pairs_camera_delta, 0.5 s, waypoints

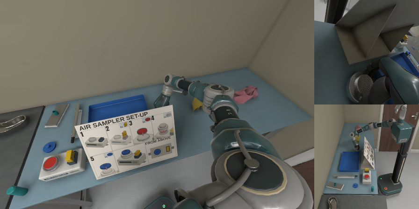R 36 58 825, 0 64 77, -59 62 -52, 46, tips 15 15 124, 24 74 125, 7 76 125, -10 42 56, -22 42 51. Base. Camera 1533, 0 -65 -76

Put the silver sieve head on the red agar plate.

position x=-2 y=-116 z=-139 rotation rx=-0.4 ry=-14.5 rz=-16.5 grip=-15 thumb thumb_x=+2 thumb_y=+31 thumb_z=-8 index index_x=-2 index_y=-18 index_z=-4 middle middle_x=+0 middle_y=-15 middle_z=-4 ring ring_x=+0 ring_y=+0 ring_z=+0 little little_x=+1 little_y=-1 little_z=+1 | base forward=+0 left=+0 turn_left=+0.0
